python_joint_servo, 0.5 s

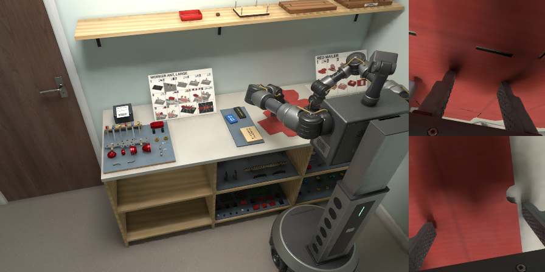R joints 98 2 -122 105 -57 -5 90, 456 -48 818, 9 2 -100, -98 -19 -9, 110. L joints 83 20 -109 82 -33 7 74, 591 20 818, 11 -58 -81, 98 18 0, 55. Torso joints 705. Base. Camera -801 983 2037, 72 -20 -66, -27 -96 0
right.servo_j([1.710, 0.041, -2.132, 1.840, -0.999, -0.088, 1.570])
right.gripper.move(0.110)
left.servo_j([1.449, 0.343, -1.900, 1.423, -0.584, 0.130, 1.288])
left.gripper.move(0.055)
torso.move(0.705)
base.move(0.000, 0.000, 0.000)

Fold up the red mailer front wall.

right.servo_j([1.709, 0.042, -2.134, 1.794, -0.993, -0.066, 1.530])
left.servo_j([1.428, 0.320, -1.917, 1.383, -0.584, 0.135, 1.270])
torso.move(0.704)
